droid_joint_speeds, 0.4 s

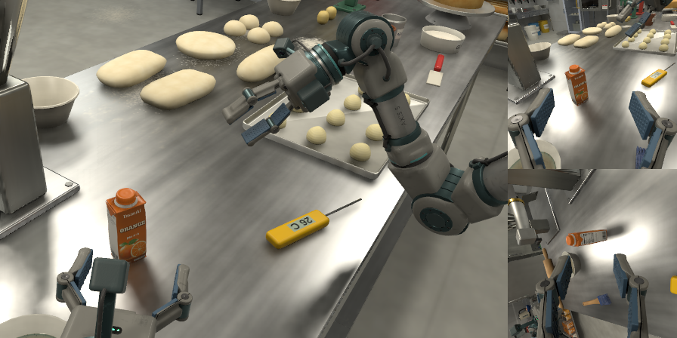R joints 24 21 5 124 -129 97 67, 509 -221 190, 61 48 -62, -37 -52 -77, 50. L joints 17 18 -5 110 -93 66 -56, 502 84 172, 36 -92 -12, -93 -35 -12, 86. Torso joints 430. Camera 292 390 558, 25 -79 -57, -92 -37 11

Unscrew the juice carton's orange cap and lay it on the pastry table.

[0.75, 0.08, -0.93, -0.63, -0.09, 0.28, 1.62, 0.48, -0.22, -0.56, -0.31, 0.00, -1.37, -0.60, 0.59, 0.10, 0.000]
